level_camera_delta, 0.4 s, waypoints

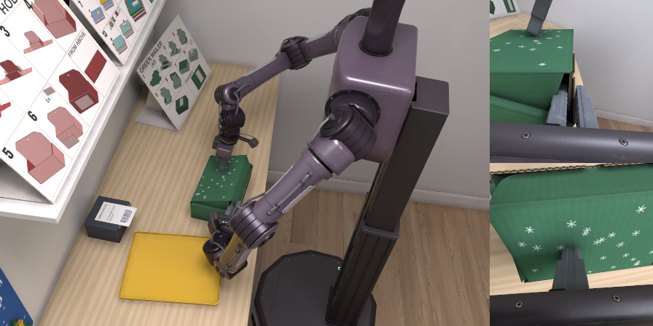R -17 1232 1131, -13 99 -9, -22 -12 -97, 0. L 32 1260 986, 27 13 95, 94 -27 -23, 9. Base. Camera 1349, 4 73 68, 100 -5 0

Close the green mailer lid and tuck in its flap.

R500502500500500500500 L497498489500500499501 B500500500
